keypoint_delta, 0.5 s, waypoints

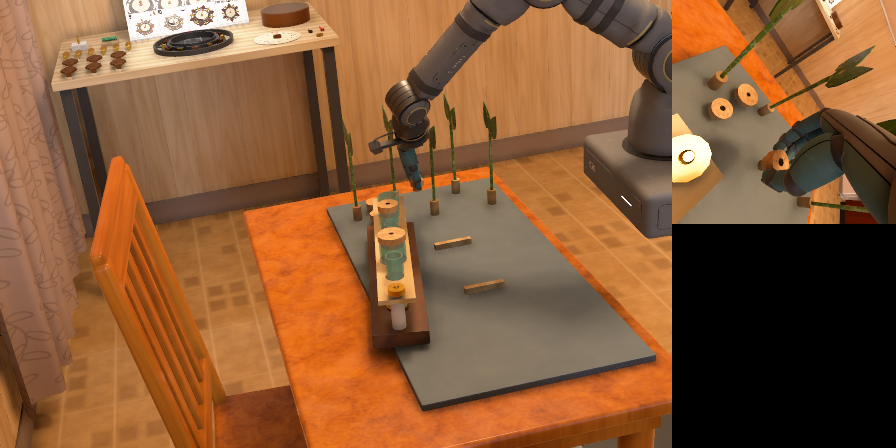R 73 739 1692, 17 98 -3, -12 5 99, 20, tips 13 22 104, 18 56 105, 3 54 106. Base. Camera 845, -5 43 90, 99 11 0

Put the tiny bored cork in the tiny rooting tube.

R484430370510501543490499506t500506498i500497499m500497499 B500500500
